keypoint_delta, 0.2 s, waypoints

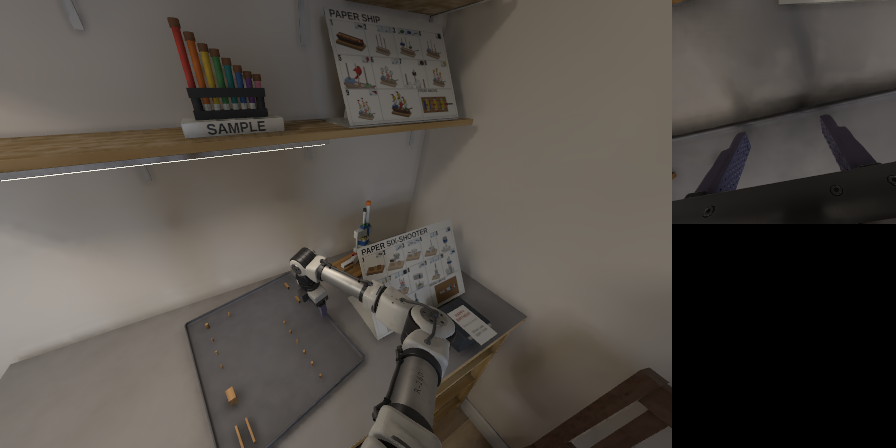R -68 657 524, 12 99 10, 63 0 -78, 76. Base. Head 0 31. Camera 691, 0 52 85, 100 0 0

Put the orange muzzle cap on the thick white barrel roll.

R495474487500500500500500500 B500500500 E501499
